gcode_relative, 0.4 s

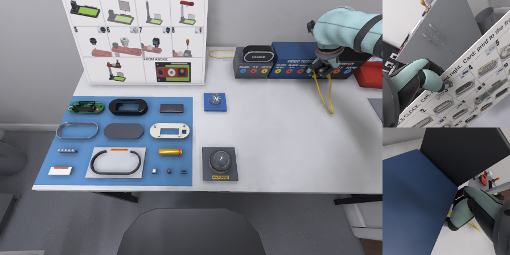R 620 -428 832, 6 15 -99, -7 -99 -16, 1, tips 14 29 90, 16 47 91, 5 38 53. L -127 631 732, -1 -1 -100, -1 -100 1, 0, tips 12 -38 103, 16 -48 104, 2 -47 105. Base. Head 0 49. Camera 180 0 1266, 48 0 -88, 0 -100 0

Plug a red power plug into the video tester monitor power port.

T1 G91 G1 X-0.4 Y0.1 Z0.1 A0.0 B0.0 C0.0 S0.0
